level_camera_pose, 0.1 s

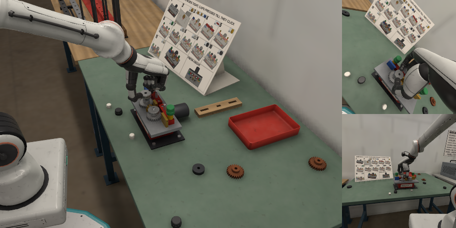R -81 650 881, 1 100 -3, 73 2 69, 15, tips 25 41 154, 25 91 155, 9 64 89, -14 61 79, -31 60 72. Base. Camera 755, 0 64 77, 100 0 0
R480663470501600497573502569015t500500500i500500500m500500500r500500500l500500500 B500500500

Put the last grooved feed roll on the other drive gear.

R480663470501600497572502570000t502519492i503483493r499500500l501500500
